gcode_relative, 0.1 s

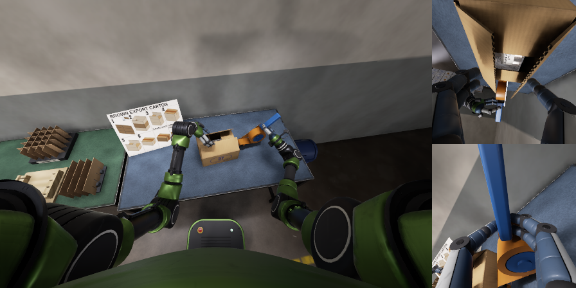R 682 -309 187, 94 31 -14, 13 -70 -70, 16, tips 0 -16 145, 12 16 147, -12 17 146. L 596 38 192, 9 -57 -82, 96 26 -8, 80, tips 0 49 145, 12 -48 146, -12 -49 147. Base. Head 0 57. Camera 105 -1 889, 54 0 -84, 0 -100 0

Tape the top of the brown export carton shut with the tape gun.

T1 G91 G1 X-0.4 Y3.9 Z-1.1 A0.3 B-0.3 C-0.3 S1.0
T2 G91 G1 X-0.2 Y0.5 Z-11.8 A-0.5 B0.1 C-0.1 S69.7
T2 M100 (thumb) 0.0 -1.0 0.0
T2 M100 (index) 0.0 1.1 0.0
T2 M100 (middle) 0.0 1.1 0.0
